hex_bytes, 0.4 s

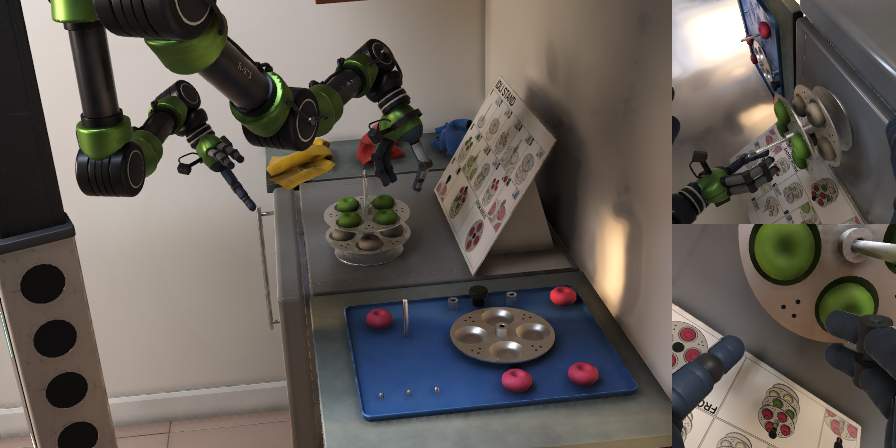R 86 703 1684, 0 100 0, -76 0 65, 50, tips 0 -34 146, 12 33 146, -12 33 147. L -240 718 1757, 57 35 -74, 9 87 48, 126, tips 0 75 145, 12 -74 147, -12 -74 147. Base. Camera 1704, -3 42 91, 100 7 0

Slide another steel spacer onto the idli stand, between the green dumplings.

9DF4AC8787F7802746ABB80081F8028007F18008007E9800800800800800800800000800800800800800800800800800800800800
